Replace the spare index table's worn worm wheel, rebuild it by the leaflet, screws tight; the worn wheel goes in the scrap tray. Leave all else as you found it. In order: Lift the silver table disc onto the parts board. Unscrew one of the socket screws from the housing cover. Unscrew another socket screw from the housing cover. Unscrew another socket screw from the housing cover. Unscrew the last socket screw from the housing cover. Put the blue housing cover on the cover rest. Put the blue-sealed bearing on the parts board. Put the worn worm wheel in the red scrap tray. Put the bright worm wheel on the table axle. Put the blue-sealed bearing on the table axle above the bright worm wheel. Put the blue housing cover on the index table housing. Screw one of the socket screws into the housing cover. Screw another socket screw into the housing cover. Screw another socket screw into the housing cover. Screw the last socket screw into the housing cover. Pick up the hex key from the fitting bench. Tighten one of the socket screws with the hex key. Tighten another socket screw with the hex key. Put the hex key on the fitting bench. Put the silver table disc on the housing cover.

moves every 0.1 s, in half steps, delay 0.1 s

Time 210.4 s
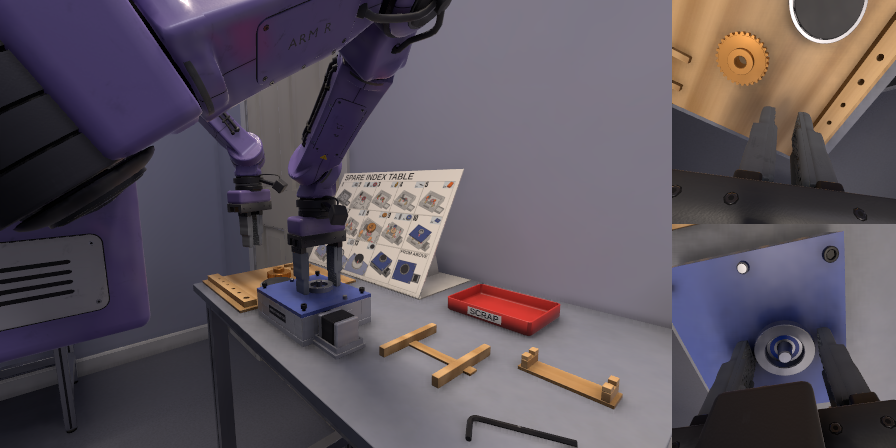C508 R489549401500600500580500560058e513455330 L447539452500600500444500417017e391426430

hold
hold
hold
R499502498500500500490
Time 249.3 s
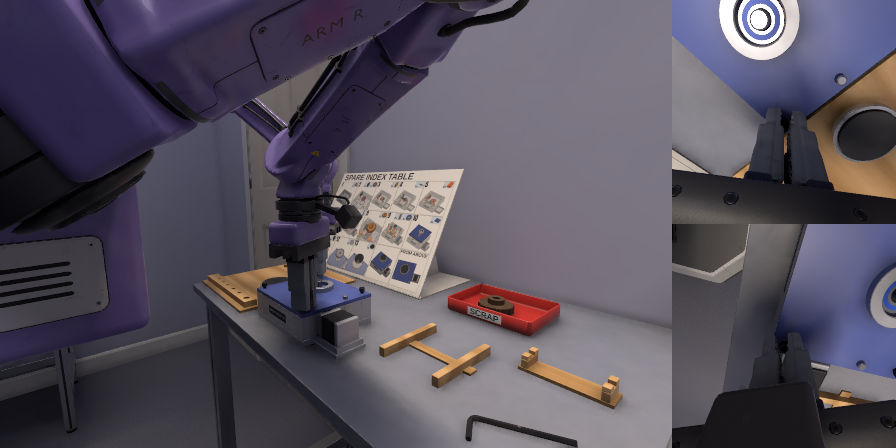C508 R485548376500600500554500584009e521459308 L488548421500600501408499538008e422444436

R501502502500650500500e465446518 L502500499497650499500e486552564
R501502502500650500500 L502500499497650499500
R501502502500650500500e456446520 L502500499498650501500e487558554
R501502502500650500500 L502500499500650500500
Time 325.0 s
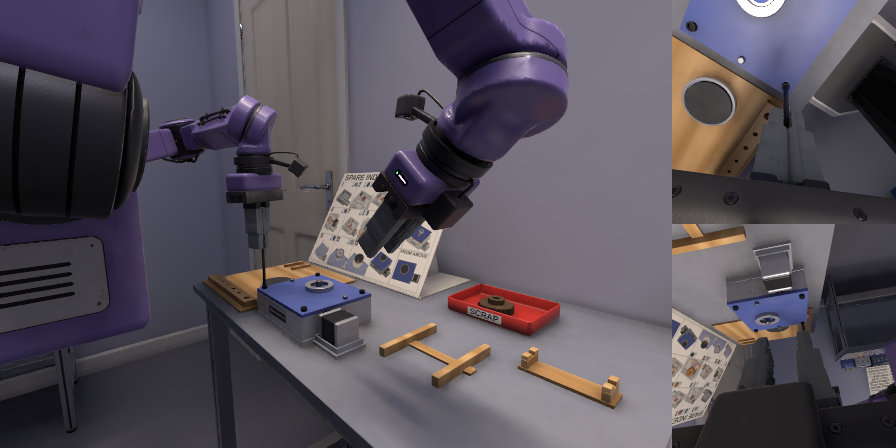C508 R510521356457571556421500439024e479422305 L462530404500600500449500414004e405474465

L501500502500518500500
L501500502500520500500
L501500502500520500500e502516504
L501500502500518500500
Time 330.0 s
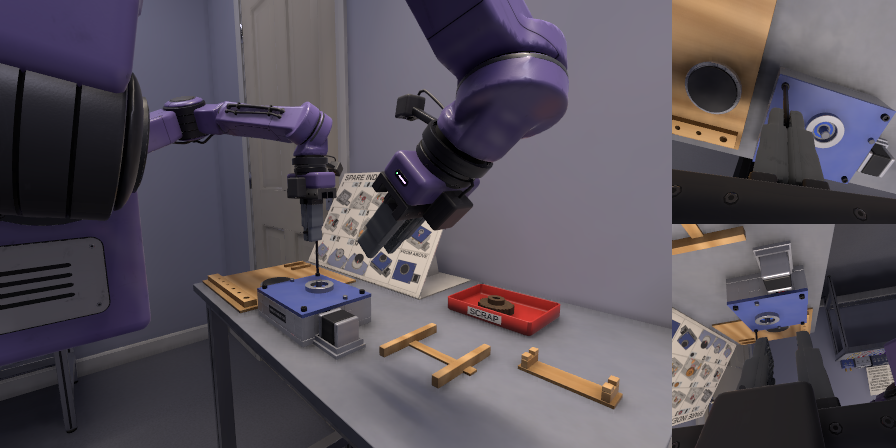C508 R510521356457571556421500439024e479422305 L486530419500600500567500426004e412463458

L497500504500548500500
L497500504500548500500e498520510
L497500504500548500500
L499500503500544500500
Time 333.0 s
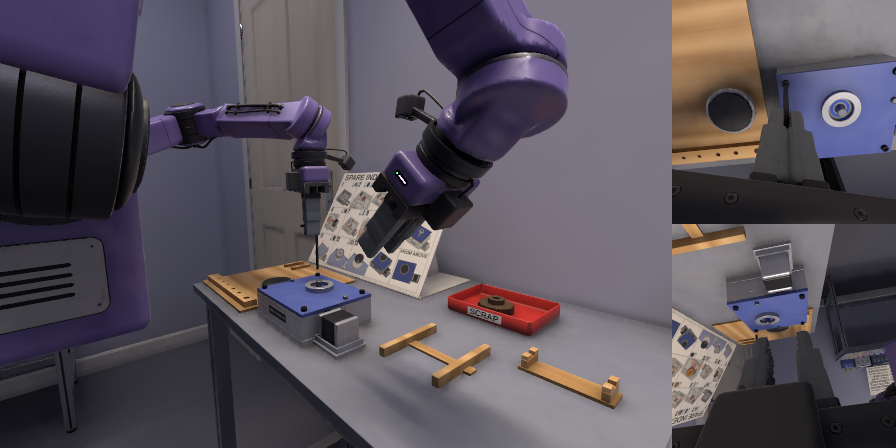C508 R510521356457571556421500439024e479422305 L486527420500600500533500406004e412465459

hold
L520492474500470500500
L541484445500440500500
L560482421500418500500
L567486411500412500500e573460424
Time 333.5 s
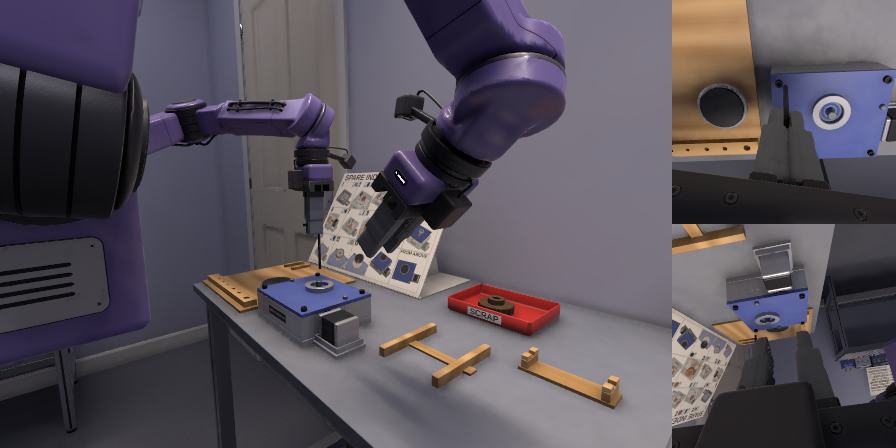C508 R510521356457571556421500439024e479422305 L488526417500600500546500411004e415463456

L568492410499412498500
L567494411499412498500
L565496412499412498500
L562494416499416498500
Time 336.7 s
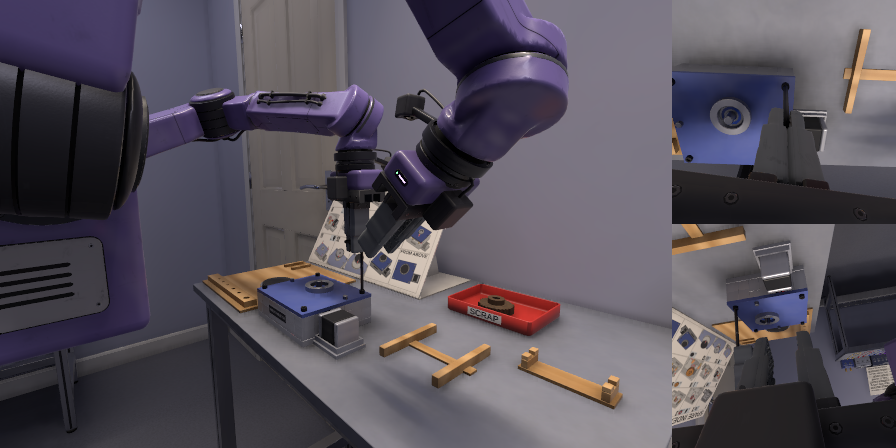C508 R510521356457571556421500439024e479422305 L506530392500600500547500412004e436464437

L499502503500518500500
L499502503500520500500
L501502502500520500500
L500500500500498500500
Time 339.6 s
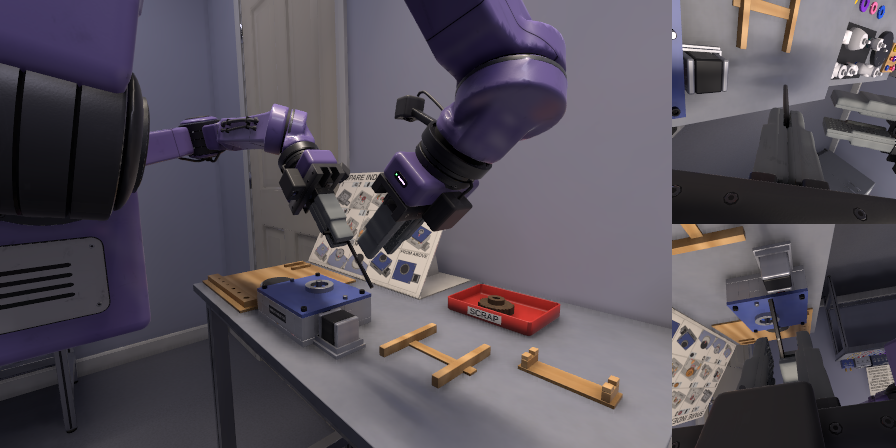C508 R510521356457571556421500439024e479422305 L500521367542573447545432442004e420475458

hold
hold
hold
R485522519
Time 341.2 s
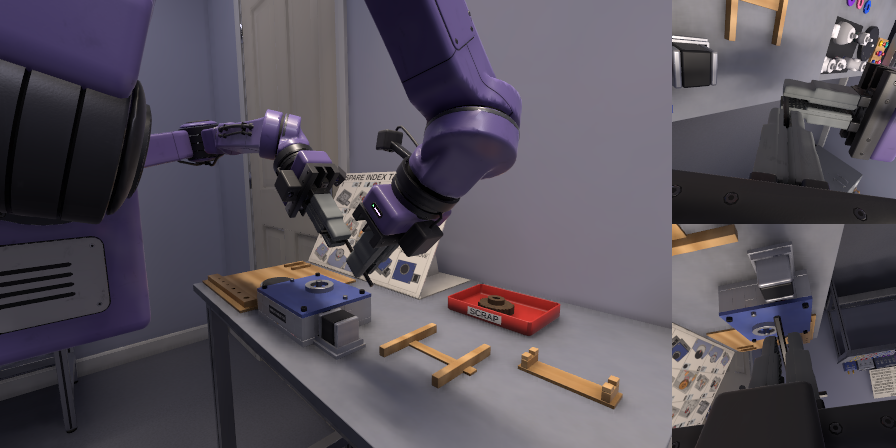C508 R505529362457571556421499439005e482423310 L499521366543571444544429444004e419476459

hold
hold
L500500500500500500520
hold
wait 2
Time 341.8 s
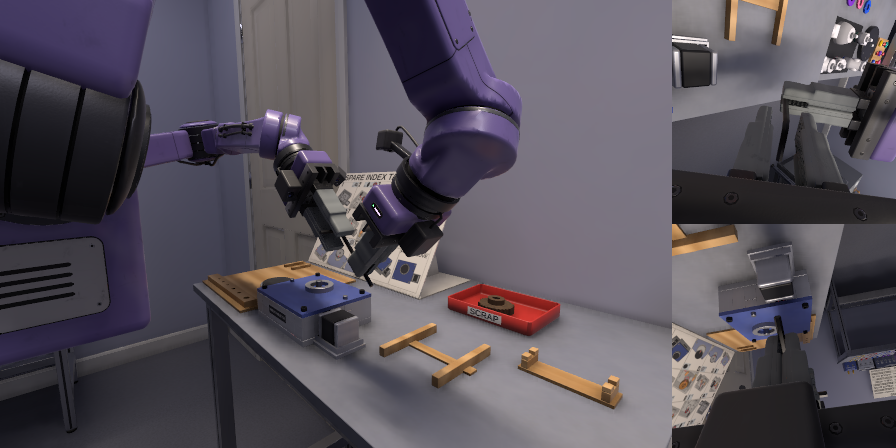C508 R505529362457571556421499439005e482423310 L499521366543571444544429444024e419476459

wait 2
L486480516
R504502495499498498500 L471462535502500499507
R531518473492492484500 L458468562507500505500
R561538448481484467500 L450492582515500512517e438488528
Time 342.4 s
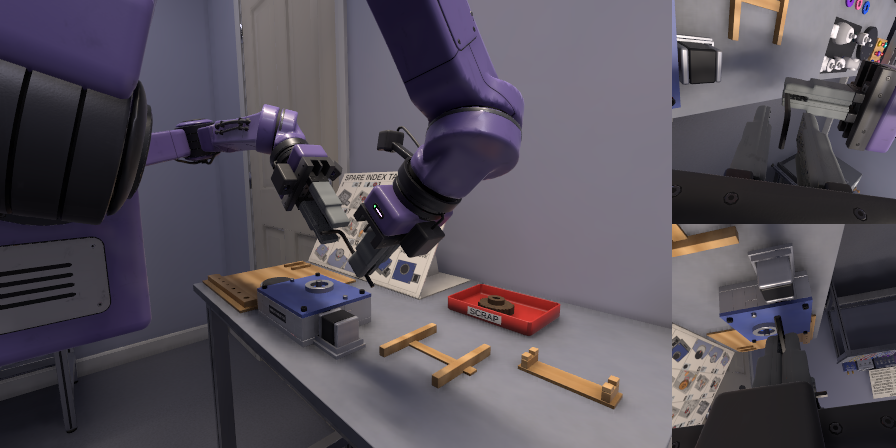C508 R506529362457571555421500439005e483424310 L497517369543571444544430444031e416475460

R586552426472478456500 L447524597524500519500e440496527
R595558419469474453500 L447544606530500523510
R598558415467470454500 L447558611534500525500
R598556415465470455500e512526566 L445562612534500525511
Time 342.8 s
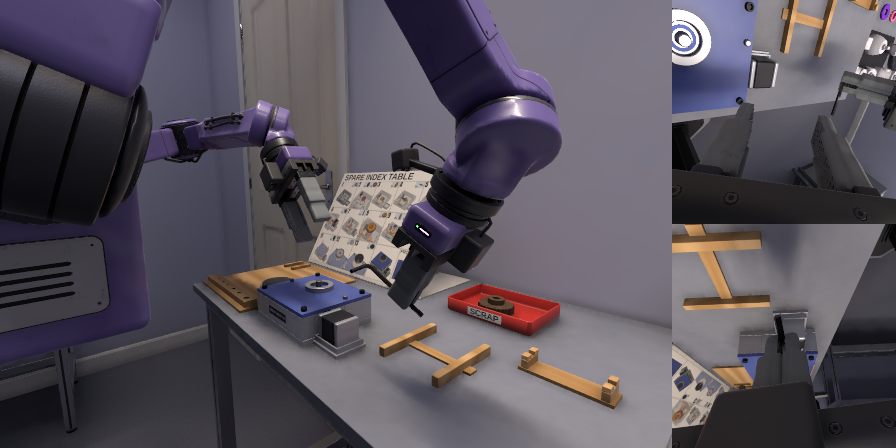C508 R519538350470587539430508429005e483425316 L488521386536582455550442436053e406473465

R597554413462468457500 L445562614534500527500
R597554413460468458500 L443562615534500527511
R594558417459468460500 L443560615534500527500e466502509
R586564423461470464500 L445560614534500527511
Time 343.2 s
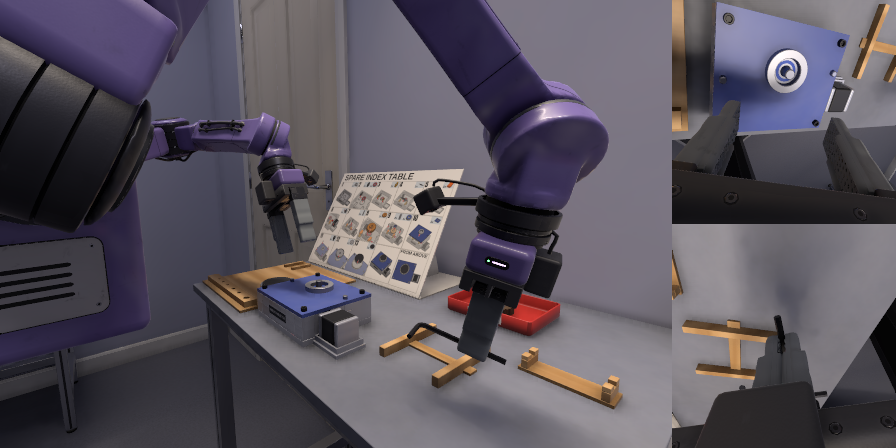C508 R536547336487598516447506416005e486430327 L479531405523593471558463427075e398472467

R562570445473478474500 L445560614534500527500
R533570472 L446562614534500527508
R511558490 L450570603531500525500
R503538496 L458574585527500522500
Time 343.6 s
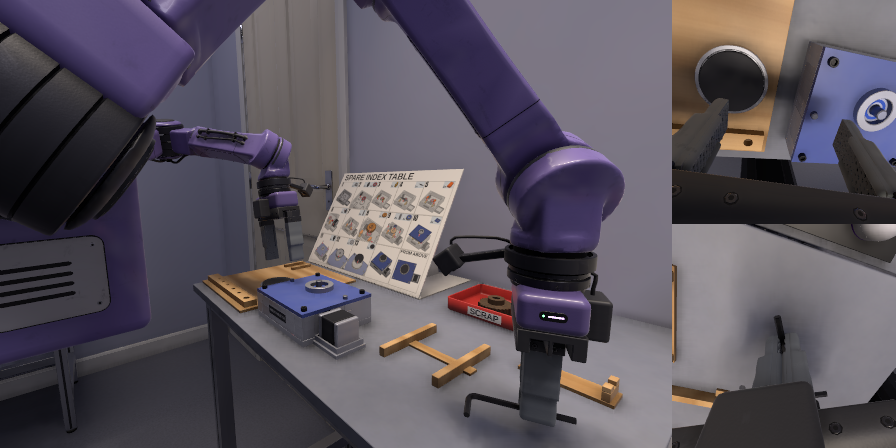C508 R545559327500600500458500409005e493437334 L470542424509599490561487422094e392473468

R500520500 L471558553519500515500
R500508500500500500510 L485532528e507514501
R500502500500500500505 Le503508501
hold
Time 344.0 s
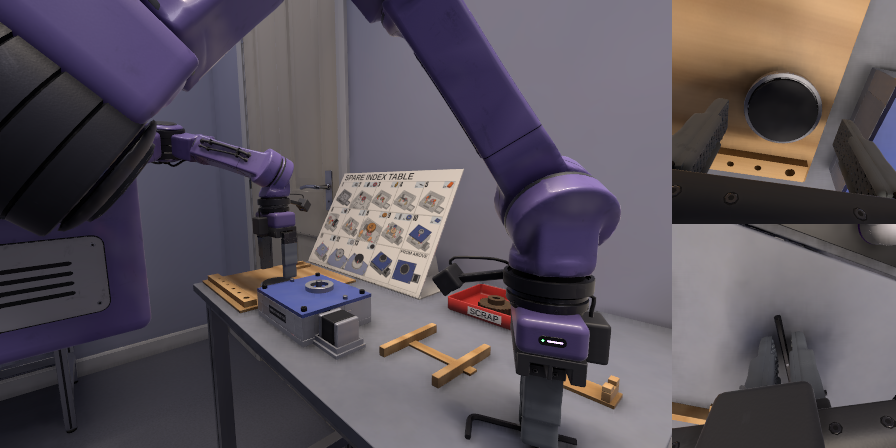C508 R546562327500600500458500409015e496439334 L465550432500600499562499421094e392474469

hold
R500500500500500500507
hold
hold
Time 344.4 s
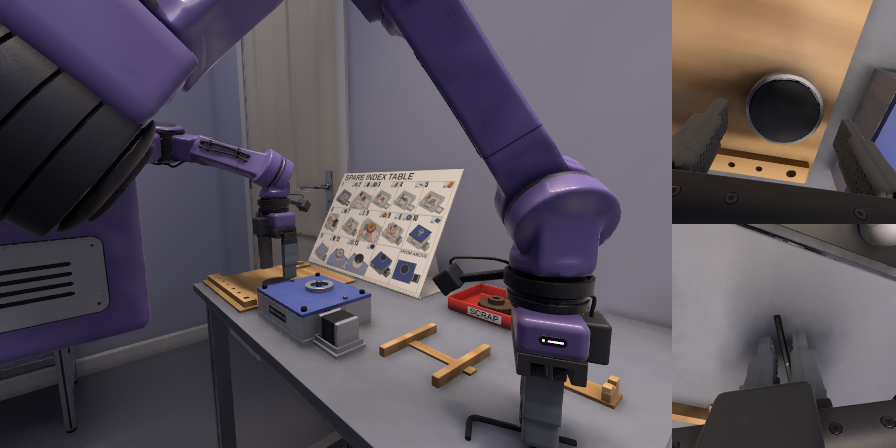C508 R546562327500600500458500409016e496439334 L465550433500600500562500421094e392475469

hold
R498468501 L499522498
R498436501 L499544498
R500410500e437462505 L499554498
R497404499500500500517 L499546498
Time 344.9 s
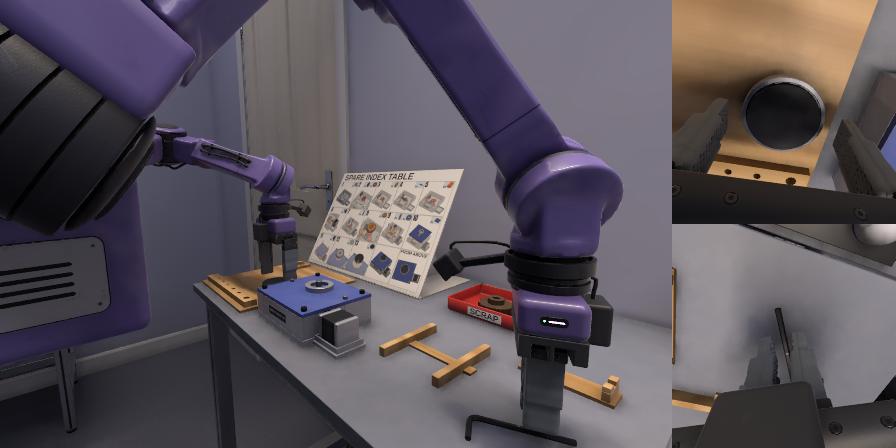C508 R546556327501600500458501409016e493437334 L465555432500600500562500421094e392476469

R499406498 L500528500
R500406500498500501529 L500512500500500500460
R502406499 L500502500500500500460
R500410500 L499500498500500500460
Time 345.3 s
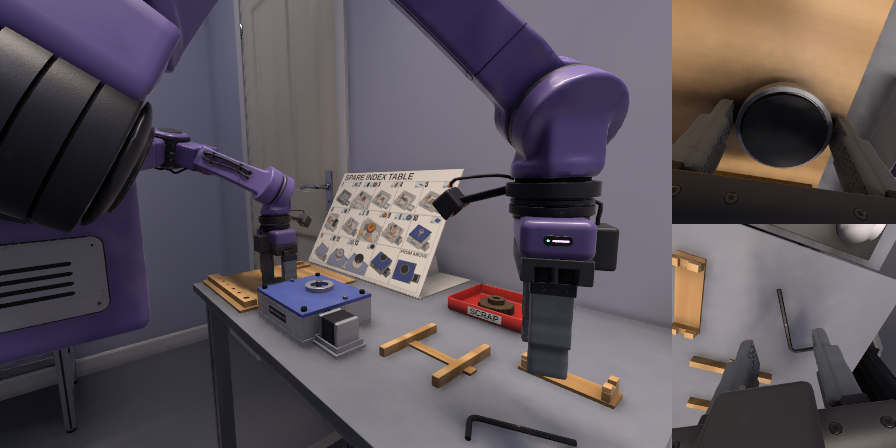C508 R546540327501600500458500409050e483431334 L465559432500600500562500421076e394478469

R497436499 L500500500500500500490
R499466498 L500500500500500500490
R500490500501500502500 L500500500500500500490
hold
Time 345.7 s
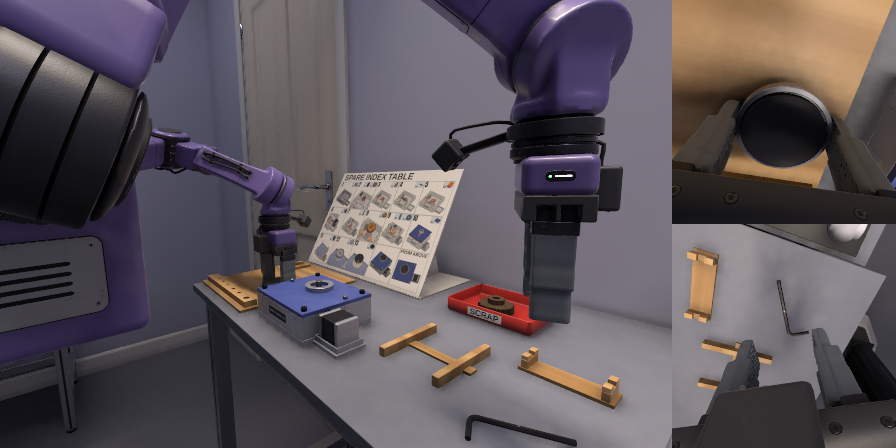C508 R545530327501600500458500409050e475428333 L465560432500600500562500421076e394478469

hold
hold
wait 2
L502470499
L503438494e494476497
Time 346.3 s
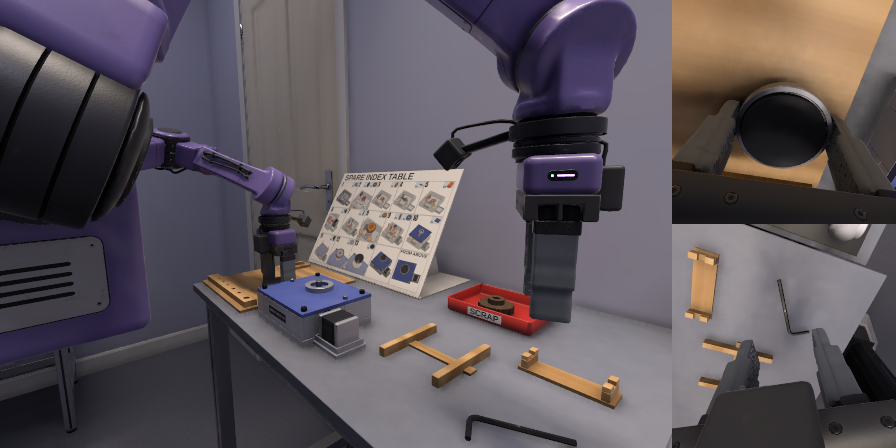C508 R545530327500600500458500409050e476428332 L465560432500600500562500421076e394478469

L518410477
L533404456
L553422429
L568448410
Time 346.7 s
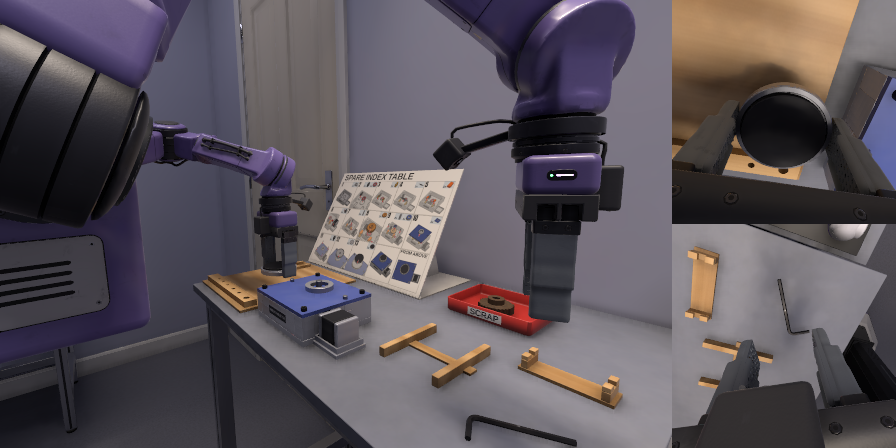C508 R545530327500600500458500409050e476428332 L467548429500600500562500422076e395473468

L578472399e607476451
L581484395
L579498396
L573508401
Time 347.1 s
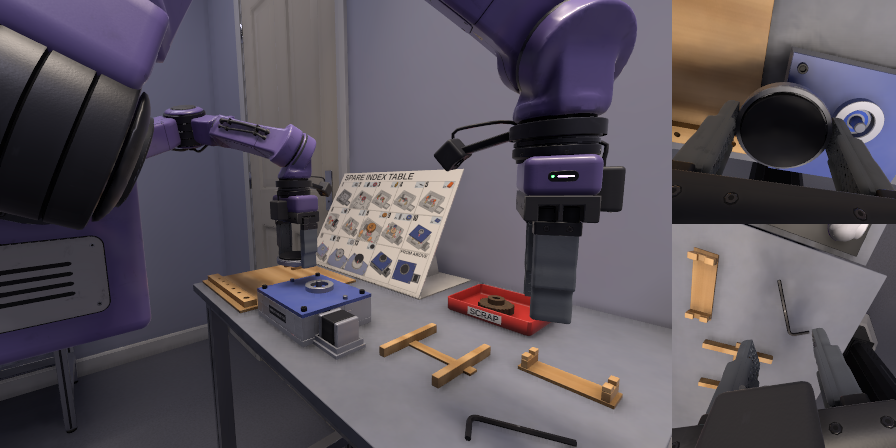C508 R545530327500600500458500409050e476428332 L480541414499600500562501421076e412467460

L552512430
L528508463
hold
hold
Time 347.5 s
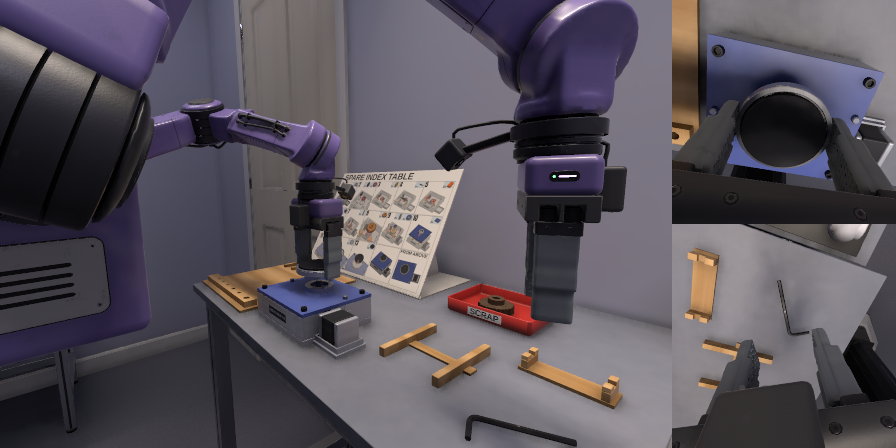C508 R546530327500600500458500409050e476428332 L490542401499600500562501421076e425466451

hold
hold
hold
L500504500
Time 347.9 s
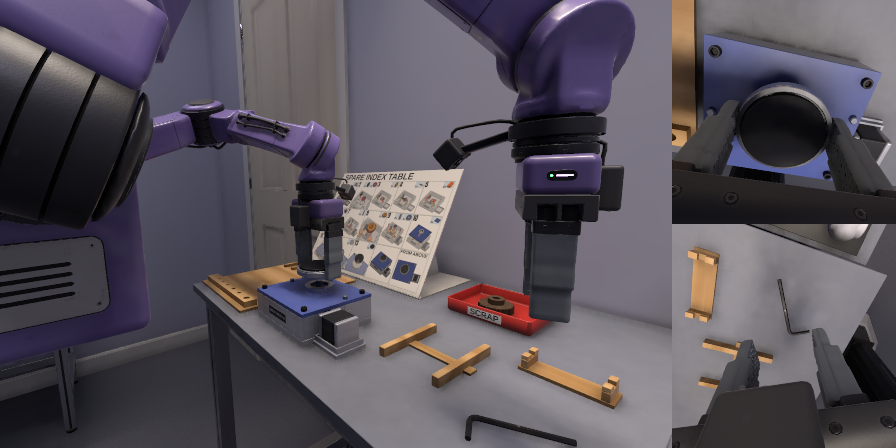C508 R545530327500600500458500409050e476428332 L490542401500600500562500421076e425466451

L498508501
L498512501
L500514500e504514503
L499514498
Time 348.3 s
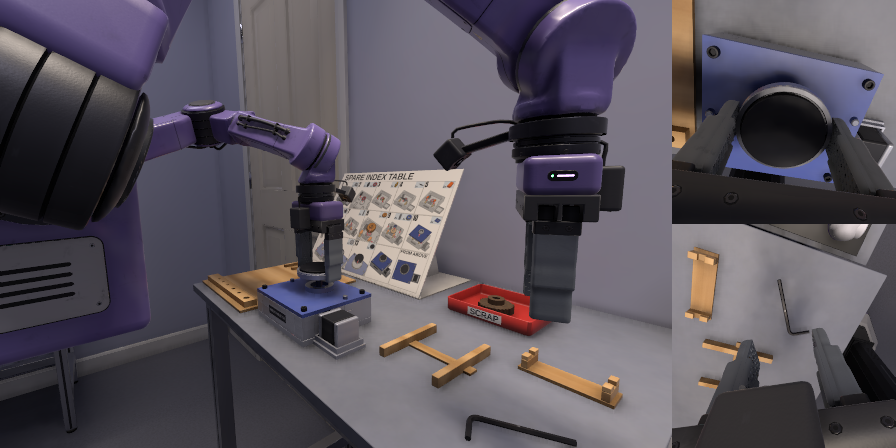C508 R545530327500600500458500409050e476428332 L489543401500600500562500421076e425467451

L500514500
L500514500
L500514500
L500512500
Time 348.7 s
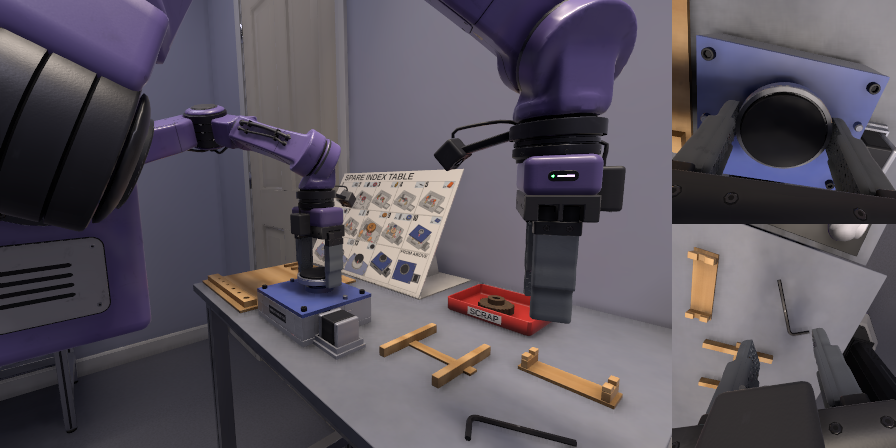C508 R545530327500600500458500409050e476428332 L490546401500600500562500421076e426469451

L500508500
hold
hold
L500502500500500500517
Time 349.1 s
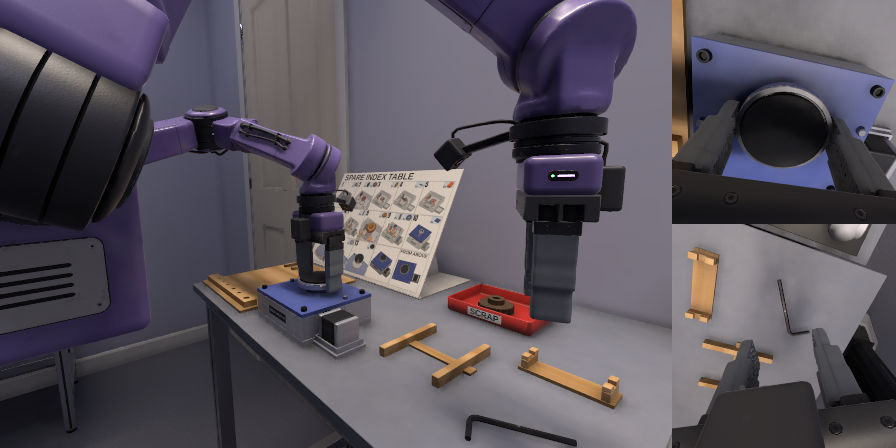C508 R545530327500600500458500409050e476428332 L490548401500600500562500421076e426470451

hold
hold
hold
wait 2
L497468499
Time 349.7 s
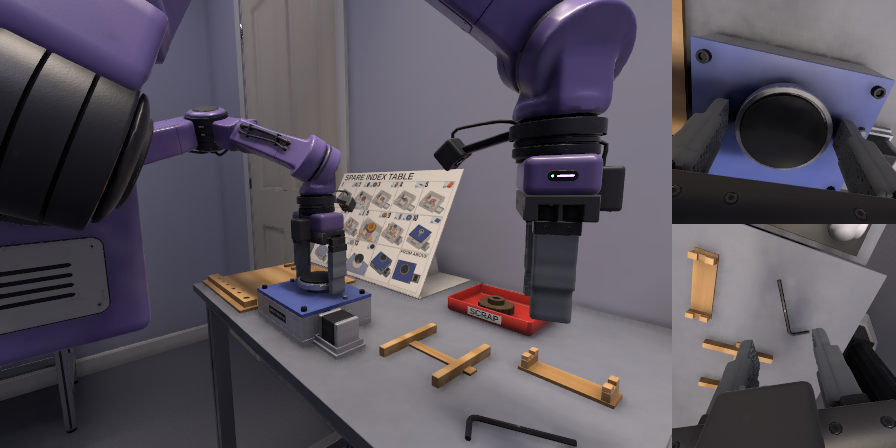C508 R545530327500600500458500409050e476428332 L490548401500600500562500421093e426470451

L491438505
L466420518e455458517
L436424533e428462535
L410434549e405468547
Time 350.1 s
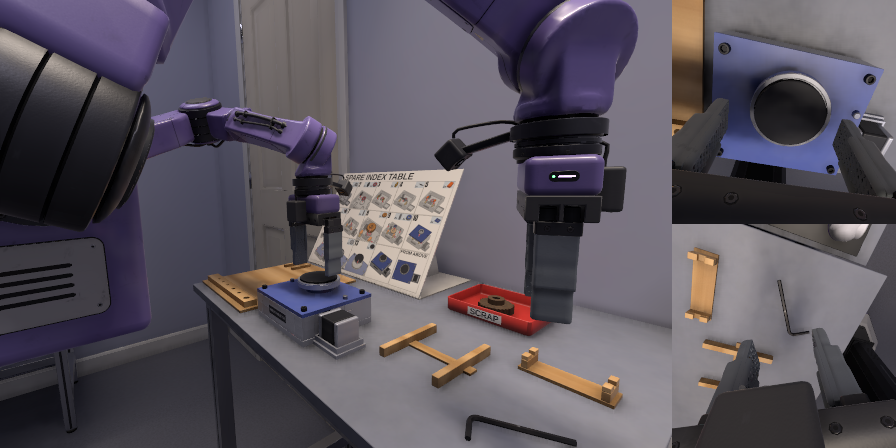C508 R545530327500600500458500409050e476428332 L487538402501600500562500421093e423465452

L396440556e388472549
L391444559e377480546
L389446560e372488540
L389446560e366496533
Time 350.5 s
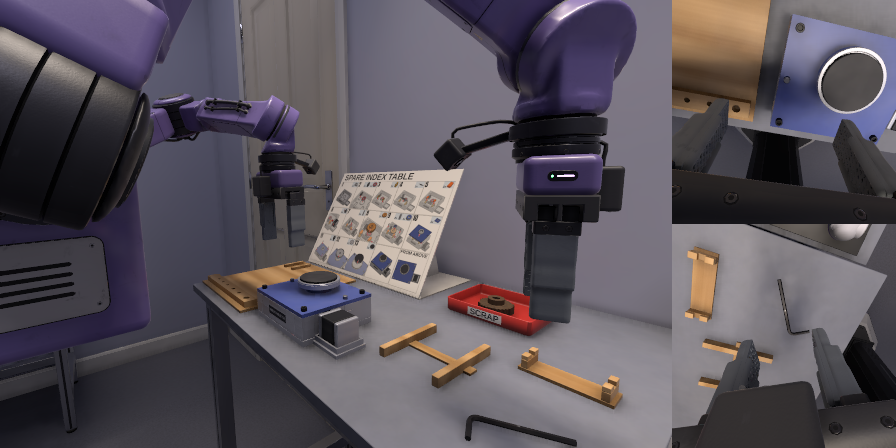C508 R545530327500600500458500409050e476428332 L470528411501600500562499421093e405460460

L394450557e371504524
L424464540
hold
R502500499
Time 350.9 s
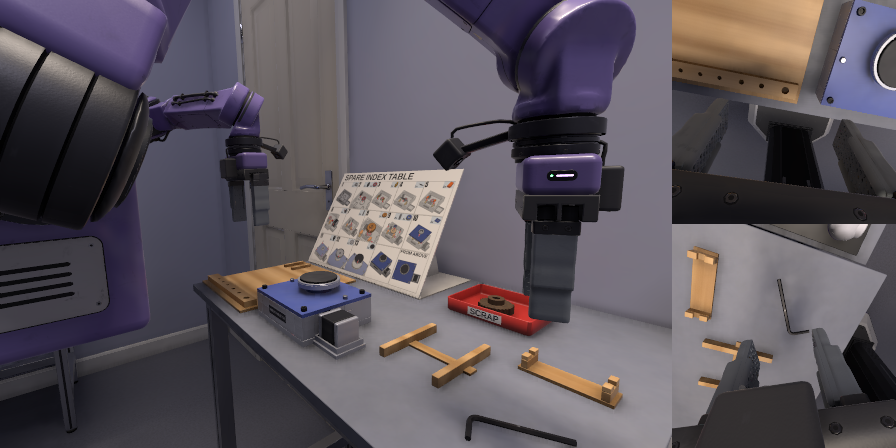C508 R545530327500600500458500409050e476428332 L454520420501600500562499421093e384461465

hold
L500502500
hold
hold
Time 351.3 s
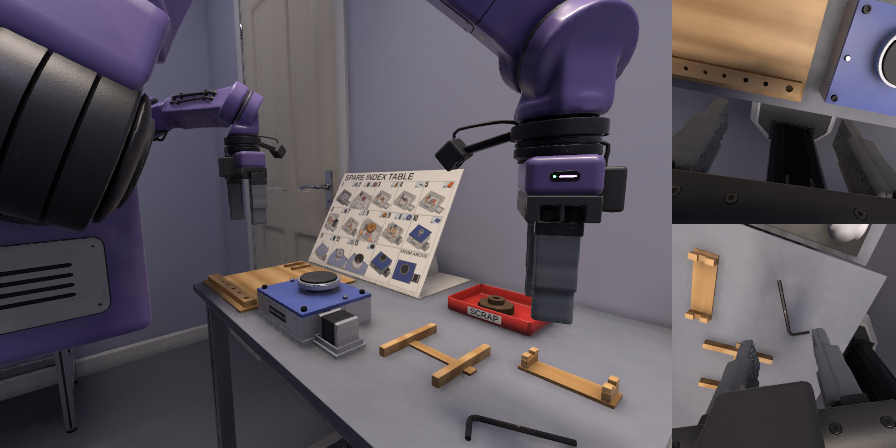C508 R546530327500600500458500409050e476428332 L454520420500600500562500421093e382461465

hold
hold
hold
hold
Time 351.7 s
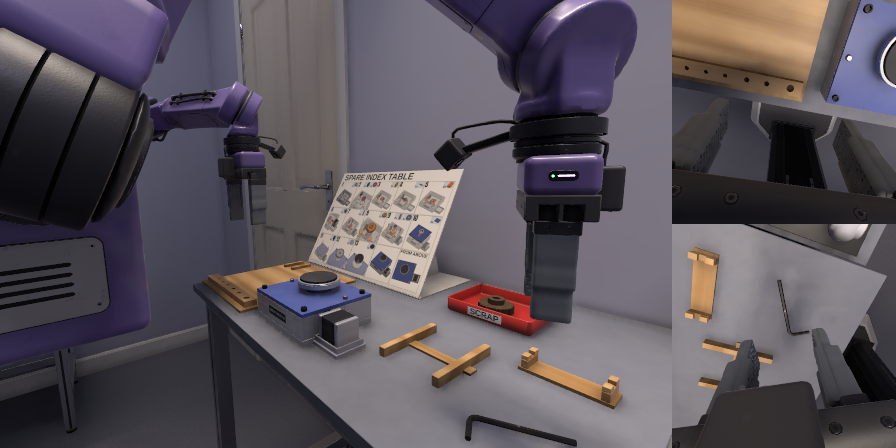C508 R545530327500600500458500409050e476428332 L453520420500600500562500421093e382461465

hold
hold
hold
hold
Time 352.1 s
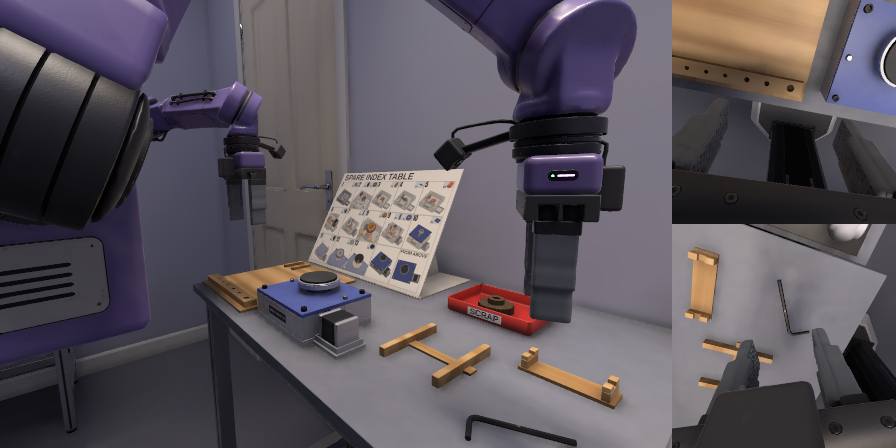C508 R545530327500600500458500409050e476428332 L453520420500600500562500421093e382461465

hold
hold
hold
hold
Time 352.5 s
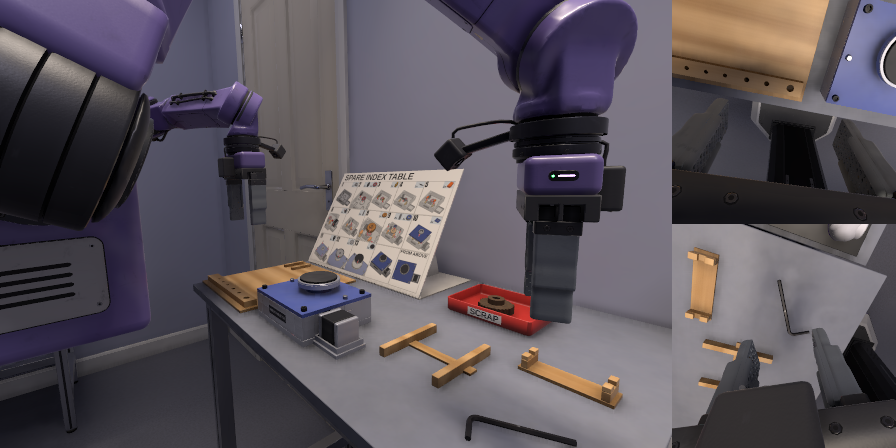C508 R545530327500600500458500409050e476428332 L453520420500600500562500421093e382461465

done
